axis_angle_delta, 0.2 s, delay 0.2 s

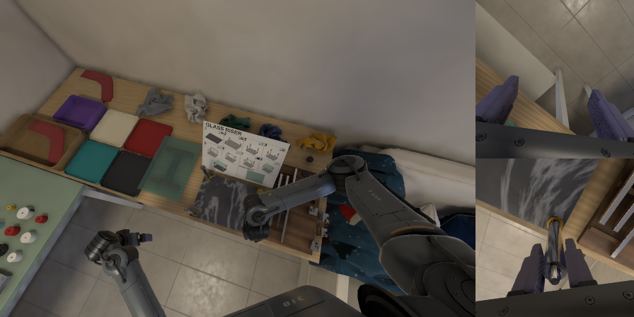R 207 -82 148, 0 0 -100, 5 -100 0, 30. L 304 395 162, 0 0 -100, 0 100 0, 94. Base. Head -17 68. Camera 215 -17 987, 36 -11 -92, -30 -96 0

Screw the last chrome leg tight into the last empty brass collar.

right position: 0.0 0.0 0.0; rotation: 0.06 -0.02 1.00 0.4; gripper: 4.0
left position: 0.0 0.0 0.0
base: 0.0 0.0 0.0
